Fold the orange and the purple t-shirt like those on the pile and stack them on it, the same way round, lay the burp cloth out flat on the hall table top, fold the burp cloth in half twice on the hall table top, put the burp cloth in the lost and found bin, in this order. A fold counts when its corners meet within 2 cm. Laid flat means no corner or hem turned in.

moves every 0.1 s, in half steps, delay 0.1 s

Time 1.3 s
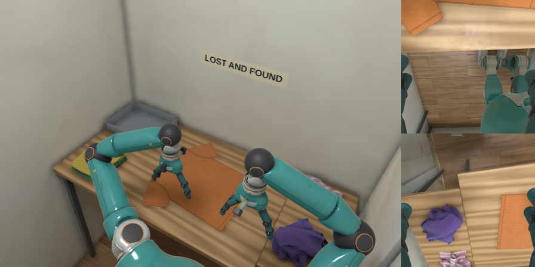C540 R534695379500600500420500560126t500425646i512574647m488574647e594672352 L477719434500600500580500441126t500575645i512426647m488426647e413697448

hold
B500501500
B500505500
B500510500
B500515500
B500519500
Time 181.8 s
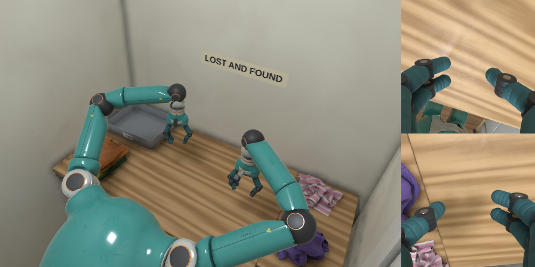C540 R546726433500600500419500559054t500464646i512535647m488535647e565681360 L480722501501600500598500482040t500529646i512472647m488472647e406679501

R563514453t500491500i500509500m500510500
R564518449t500496500i500503500m500503500
R564518449t500490500i500510500m500510500
R563516451t500496500i500504500m500504500
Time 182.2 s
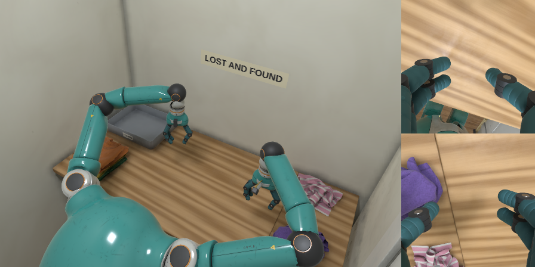C540 R560730422499600500419499559069t500456646i512542647m488543647e567687348 L480722501501600500598500482040t500529646i512472647m488472647e406679501

R564516448t500490500i500511500m500510500
R562516447t500496500i500504500m500504500
R562516449498502500500t500490500i500510500m500510500
R563514453t500497500i500503500m500503500
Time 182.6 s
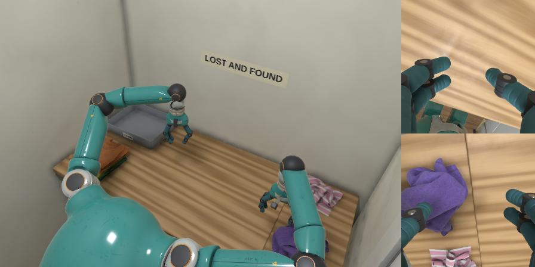C540 R574733411499600500419500559086t500448646i512551647m488551647e566692337 L480722501501600500598500482040t500529646i512472647m488472647e406679501

R559512461t500491499i500509499m500509499
R549510467t500497499i500503499m500503499
R535508473t500493500i500507500m500507500
R525506481t500495500i500505500m500505500
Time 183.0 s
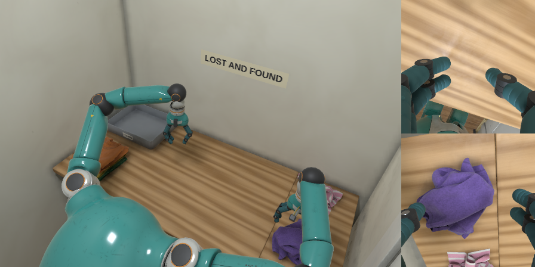C540 R586736402499600500420500560101t500441645i512558646m488558647e565694333 L480722501500600500598500482040t500529646i512472647m488472647e406679501

R513502491
hold
hold
hold
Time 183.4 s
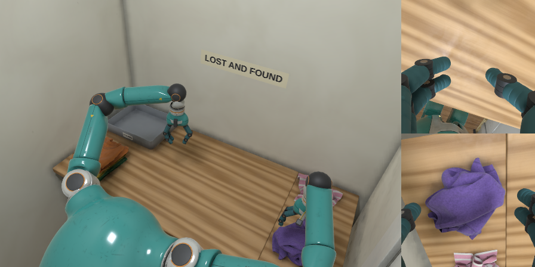C540 R588736400500600499420500560110t500436645i512563647m488563647e565695332 L480722501500600500598500482040t500529646i512472647m488472647e406679501

hold
hold
R503502505500496500500t500501500i500499500m500499500
R506502508500490502500t500504500i500497500m500497500
R509502513499482506500t500507501i500495501m500495501
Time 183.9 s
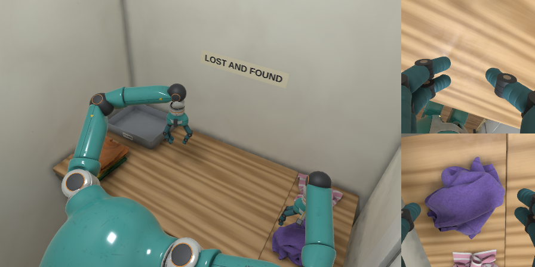C540 R589736401499600499418500557108t500437645i512562647m488562647e565695333 L480722501500600500598500482040t500529646i512472647m488472647e406679501

R512502519498478508500t500503500i500497500m500497500
R513504522500474508500t500503500i500496500m500496500e507490530
R515506522500470508500i500496500e505488530
R513506524498466508500t500502500i500496500m500496500
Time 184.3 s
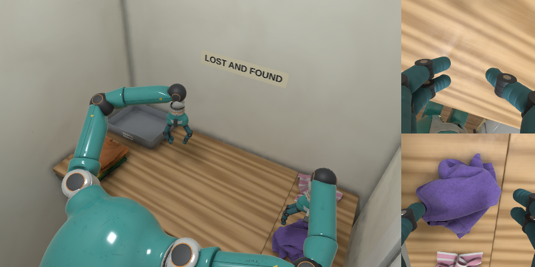C540 R592737406493600498408494539098t500442646i512557647m488557647e567693339 L480722501500600500598500482040t500529646i512472647m488472647e406679501

R511506523498468508500t500502500i500496500m500496500
R511506521500468510500t500503500i500496500m500496500
R511504521500468510500t500507500i500496500m500496500
R511506521498468508500t500509500i500496500m500496500
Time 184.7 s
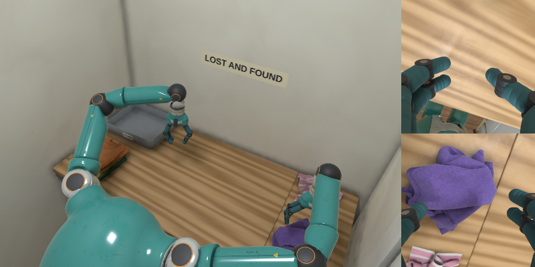C540 R594738410486599494402487515090t500446646i512552647m488552647e568692348 L480722501500600500598500482040t500529646i512472647m488472647e406679501

R511508521498468508500t500506500i500496500m500496500
R512510519498468508500t500506500i500496500m500496500
R512510519498468510500t500507500i500492500m500492500
R510510519498468510500t500507500i500495500m500495500
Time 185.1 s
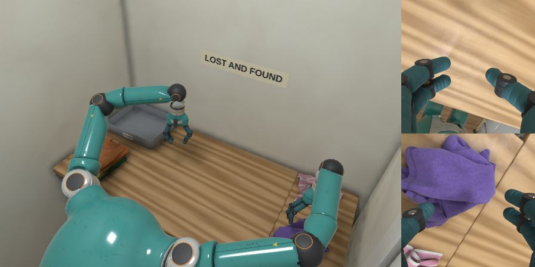C540 R597740415482598489402481491075t500454646i512547647m488547647e570692358 L480722501500600500598500482040t500529646i512472647m488472647e406679501

R508510518498468508500t500506500i500495500m500495500e499498539
R508510516498468508500t500504500i500495500m500495500
R509510514496468509500t500503500i500495500
R511514515492468508500i500495500m500495500
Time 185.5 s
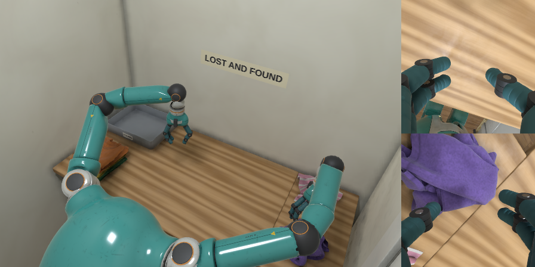C540 R598742418478596482409473468063t500460646i512540647m488541647e570693367 L480722501500600500598500482040t500529646i512472647m488472647e406679501

R510514517490470508500t500504500i500497500m500497500
R506514516490470508500t500512498i500492499m500491499
R505514514490470508500t500503500i500498500m500498500
R505516514490470506500t500498500i500499500m500499500
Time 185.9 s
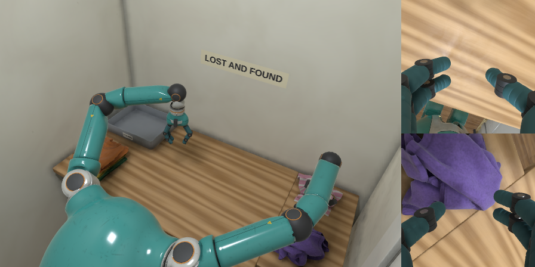C540 R600745421478593471419466452050t500468645i512535646m488535646e569695377 L480722501500600500598500482040t500529646i512472647m488472647e406679501

R507518514488468505500t500496500i500501500m500501500
R505520512488468507500t500498500e485508552
R502518511490472506500i500499500m500499500e486502540
R501510506495482503500
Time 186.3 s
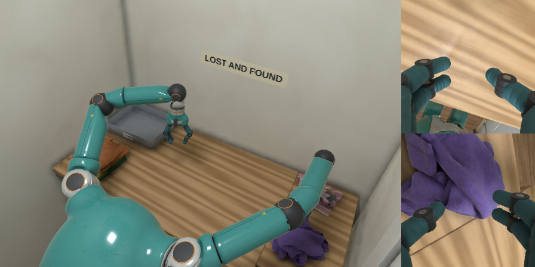C540 R601749423481589458436456437054t500464645i512535646m488535646e566698390 L480722501500600500598500482040t500529646i512472647m488472647e406679501

hold
hold
hold
hold
R500502502502502500500t500502500i500498500m500498500
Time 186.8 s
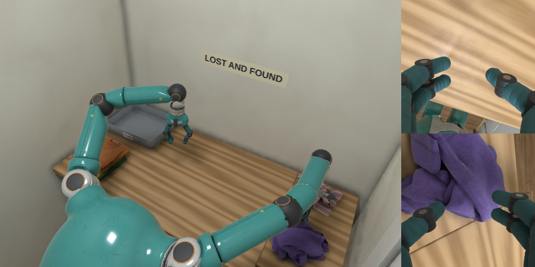C540 R601750423482588456438456435053t500464645i512534647m488535647e566698390 L480722501500600500598500482040t500529646i512472647m488472647e406679501

R501504504504504499500t500507499i500494499m500494499
R502508507506508499500t500501500i500499500m500499500
R502512507508510500500t500508499i500494499m500494499
R501516504511512498500t500502501i500498501m500497501
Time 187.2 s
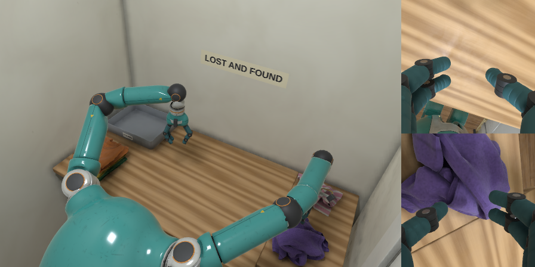C540 R602752425480590461434459437045t500469645i512531646m488531646e566699389 L480722501500600500598500482040t500529646i512472647m488472647e406679501

R501518502513512499500t500504501i500496501m500496501
R501520502510508500500t500502500i500499500m500499500
R500522502504504501500t500511497i500492498m500492498
R500520502t500504499i500497499m500497499
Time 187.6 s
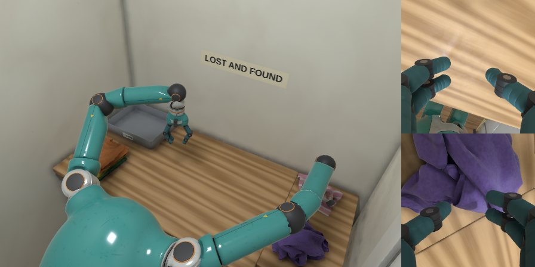C540 R602756425478592469430463439035t500475645i512526646m488526646e568700386 L480722501500600500598500482040t500529646i512472647m488472647e406679501

R502516500t500508498i500493499m500493499
R502512500t500495502i500502501m500502501
R500508500
hold
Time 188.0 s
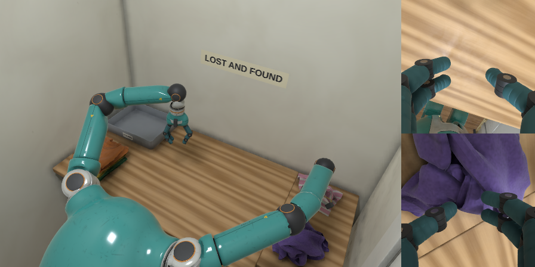C540 R602759425478592469430463439029t500477645i512523646m488523646e568701386 L480722501500600500598500482040t500529646i512472647m488472647e406679501

hold
Rt500499500
hold
R500500500t500503500i500497500m500498500
Rt500506498i500496499m500496499
R499502498t500503500i500497500m500497500
Rt500504499i500498500m500498500
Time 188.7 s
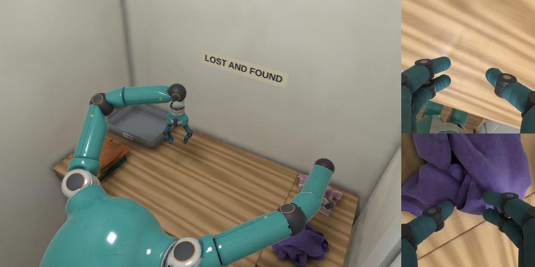C540 R602759425478592469430463439029t500477645i512523646m488523646e569701385 L480722501500600500598500482040t500529646i512472647m488472647e406679501

R499502496t500511497i500492498m500492498
R499502496t500504500i500496500m500496500
Rt500502501i500497501m500497501
R499502498t500500502i500498501m500498501
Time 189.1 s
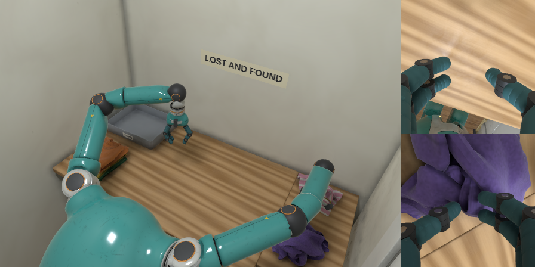C540 R602759425478592469430463439018t500483644i512518646m488518646e569701384 L480722501500600500598500482040t500529646i512472647m488472647e406679501

R499502496t500503501i500496501m500496501
R499502496t500504500i500495500m500495500
R499502498t500505500i500495500m500495500
R499502498t500505500i500495500m500495500
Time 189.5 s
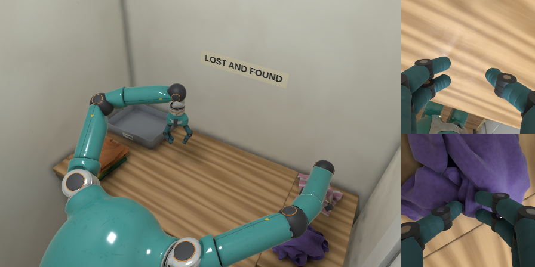C540 R601760424478592469430463439011t500486645i512514647m488514647e569701383 L480722501500600500598500482040t500529646i512472647m488472647e406679501

R499500496t500504500i500495500m500495500
Rt500505500i500495500m500495500
Rt500505500i500495500m500495500
Rt500505500i500495500m500494500
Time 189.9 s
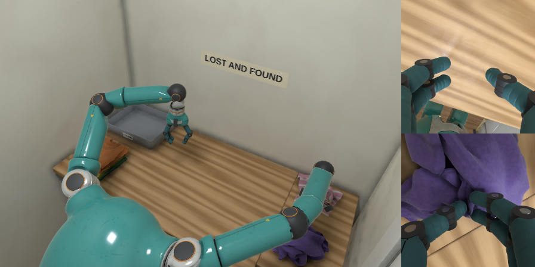C540 R601760423478592469430463439001t500491645i512509647m488509647e569701382 L480722501500600500598500482040t500529646i512472647m488472647e406679501

Rt500505500i500494500m500494500
Rt500506500i500494500m500493499
Rt500507497i500495498m500492497
Rt500520489i500485492m500482491
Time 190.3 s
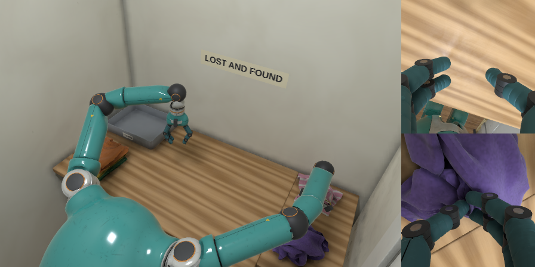C540 R601760423478592469430463439000t500493647i512504647m488507648e569701382 L480722501500600500598500482040t500529646i512472647m488472647e406679501

Rt500531480i500476486m500473485
Rt500533478i500474485m500471484
hold
Rm500472484
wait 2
R498498501502502499500
R497494503502504499500
R497488505505506497500
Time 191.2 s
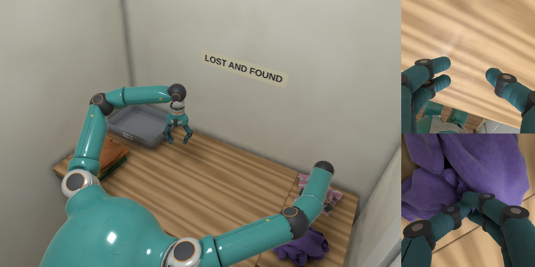C540 R601760424479593470430464439000t500495646i512502646m488506648e569701381 L480722501500600500598500482040t500529646i512472647m488472647e406679501

R494484507505508495500
R492482506507512496500
R490480506508512494500
R492480506508510494500e499480479
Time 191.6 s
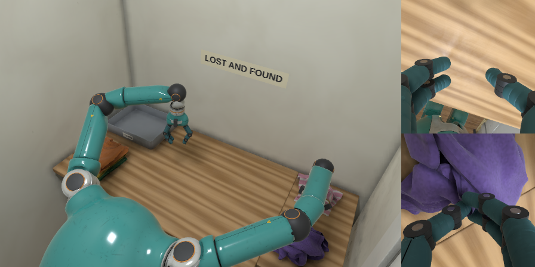C540 R600756425480595475424469443000t500495646i512501646m488506648e570698377 L480722501500600500598500482040t500529646i512472647m488472647e406679501

R494482507507510496500
R495488505505508497500
R497492503502506499500
hold
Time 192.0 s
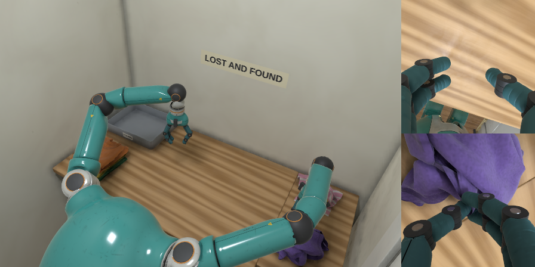C540 R598753426482596480420474447000t500495646i512501646m488506648e570695375 L480722501500600500598500482040t500529646i512472647m488472647e406679501

R500498500
hold
hold
R498492501502504499500
R493484504503508497500
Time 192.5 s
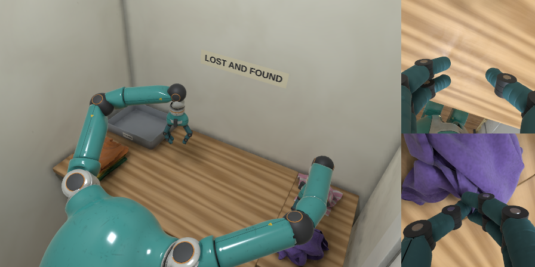C540 R598752427482596481419474448000t500495646i512501646m488506648e570695374 L480722501500600500598500482040t500529646i512472647m488472647e406679501

R486476507505512495500
R482468508506516493500
R477460509506520491500
R472456512508522492500
